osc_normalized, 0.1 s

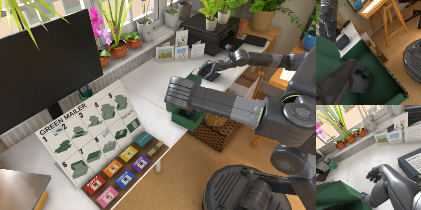R 516 -154 884, 23 84 -49, 90 -38 -22, 47, tips 15 16 124, 21 78 126, 4 78 125, -12 79 122, -27 80 109. L 455 47 749, 1 7 -100, -1 100 7, 0, tips 14 -55 117, 21 -48 122, 4 -52 122, -12 -59 121, -28 -61 109. Base. Camera 52 760 1609, 48 -54 -69, -76 -65 -2

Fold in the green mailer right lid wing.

[0.030, 0.009, -0.011, 0.026, 0.004, 0.107, -0.03, 0.000, 0.000, 0.000, 0.000, 0.000, 0.000, 0.000, 0.000, 0.000, 0.000, 0.000, 0.000, 0.000, 0.000, 0.000, 0.000, 0.000, 0.000, 0.000, 0.000, 0.000, 0.83, 0.000, 0.000, 0.000, 0.000, 0.000, 0.000, 0.000, 0.000, 0.000, 0.000, 0.000, 0.000, 0.000, 0.000, 0.000, 0.000, 0.000, 0.000]
